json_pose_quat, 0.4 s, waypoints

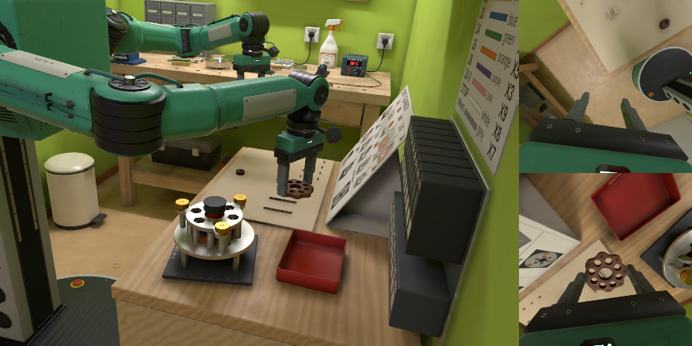R 687 -34 107, 0 0 -100, -51 -86 0, 80. L 470 429 184, 0 0 -100, -70 -71 0, 60. Camera 766 -878 503, -17 90 -41, 98 21 6
{"right": {"position": [0.687, -0.034, 0.107], "rotation": [0.002, -0.965, 0.262, 0.002], "gripper": 0.080}, "left": {"position": [0.470, 0.429, 0.184], "rotation": [0.000, 0.925, -0.381, -0.001], "gripper": 0.060}}

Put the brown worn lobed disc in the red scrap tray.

{"right": {"position": [0.736, -0.140, 0.100], "rotation": [0.000, -0.973, 0.232, 0.001], "gripper": 0.076}}
